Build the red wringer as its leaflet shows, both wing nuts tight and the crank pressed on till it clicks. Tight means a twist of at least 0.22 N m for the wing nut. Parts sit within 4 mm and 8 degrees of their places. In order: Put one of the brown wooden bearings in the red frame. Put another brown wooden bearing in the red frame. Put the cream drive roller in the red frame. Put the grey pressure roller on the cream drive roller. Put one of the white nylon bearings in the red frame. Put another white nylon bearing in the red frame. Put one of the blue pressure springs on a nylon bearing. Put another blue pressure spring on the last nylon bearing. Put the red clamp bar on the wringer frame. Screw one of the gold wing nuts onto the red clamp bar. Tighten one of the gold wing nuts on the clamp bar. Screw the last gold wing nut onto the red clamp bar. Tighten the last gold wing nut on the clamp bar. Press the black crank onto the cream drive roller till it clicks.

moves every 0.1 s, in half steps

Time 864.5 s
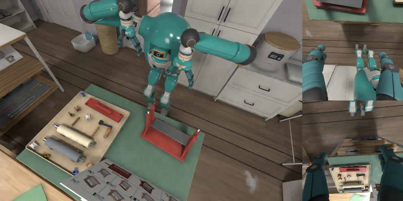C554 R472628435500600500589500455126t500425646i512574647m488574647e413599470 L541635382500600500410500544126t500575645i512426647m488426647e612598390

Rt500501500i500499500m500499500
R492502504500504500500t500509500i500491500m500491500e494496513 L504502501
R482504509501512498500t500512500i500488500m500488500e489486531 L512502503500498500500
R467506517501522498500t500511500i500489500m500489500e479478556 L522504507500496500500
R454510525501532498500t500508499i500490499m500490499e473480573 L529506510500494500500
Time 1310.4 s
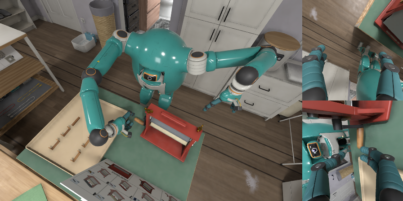C554 R481672342544559568470581449036t500473645i512526646m488526646e434628373 L595650349500600500400500495126t500575645i512426647m488426647e646604402

hold
hold
hold
R489492505494496501500t500490500i500509500m500509500
R474482509488492504500t500482500i500517500m500517500
R459470514479488505500t500476500i500524500m500524500
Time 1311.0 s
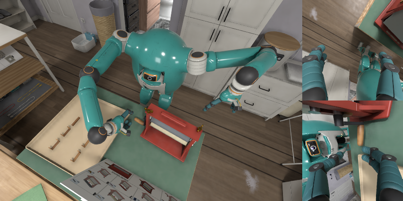C554 R478670342541563566470578445051t500465645i512533646m488533647e430625374 L595650349500600500400500495126t500575645i512426647m488426647e646604402

R450464517473484508500t500475500i500527500m500527500
R447460518470482509500t500472500i500524500m500524500
R447460518471482507500t500476500i500524500m500524500e448444535
R446462519471482507500t500485500
R445462521473482508500
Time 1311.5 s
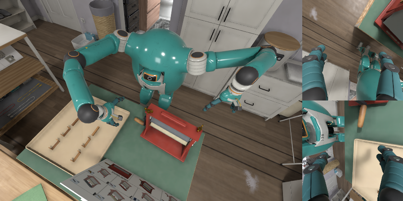C554 R464660347527581552477558422126t500427646i512572647m488572647e415611383 L595650349500600500400500495126t500575645i512426647m488426647e646604402

R446462524473482508500t500498500
R447466525473482508500i500501500
R446472531476484508500
R444478537478486507500
R440482542479486505500e450474570
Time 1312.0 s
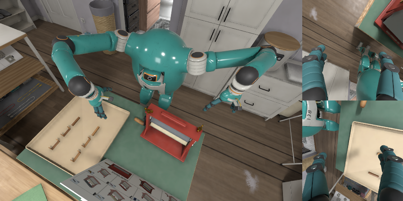C554 R448652354513594533487535407126t500425646i512574647m488574647e401602398 L595650349500600500400500494126t500575645i512426647m488426647e646604402

R440484546479486505500
R440484549479488505500
R440488549479488505500
R442486547481488507500
R443486546481488507500
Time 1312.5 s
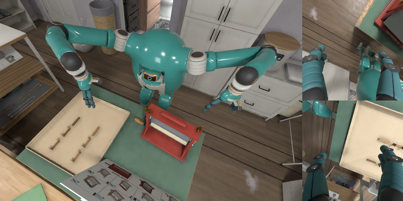C554 R431648367505599514497514401126t500425646i512574647m488574647e388599421 L595650349500600500400500495126t500575645i512426647m488426647e646604402

R445488543481488507500
R450490539484490506500
R461492529488492504500
R475494519492494502500
R486498510
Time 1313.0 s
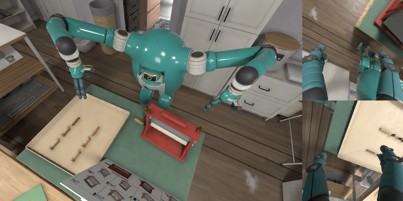C554 R419645375500600500506500400126t500425646i512574647m488574647e383599440 L595650349500600500400500494126t500575645i512426647m488426647e646604402

hold
R500500500
hold
hold
hold
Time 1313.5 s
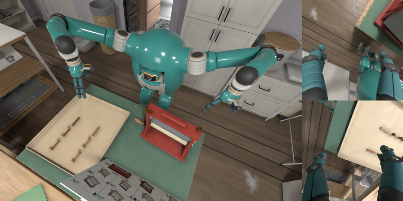C554 R419645376500600500506500400126t500425646i512574647m488574647e383599441 L595650349500600500400500495126t500575645i512426647m488426647e646604402

hold
hold
hold
hold
hold
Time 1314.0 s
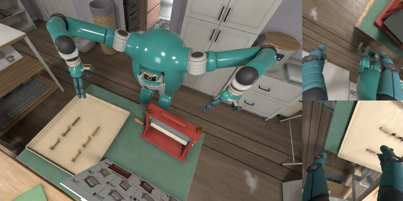C554 R419645376500600500506500400126t500425646i512574647m488574647e383599441 L595650349500600500400500495126t500575645i512426647m488426647e646604402

done
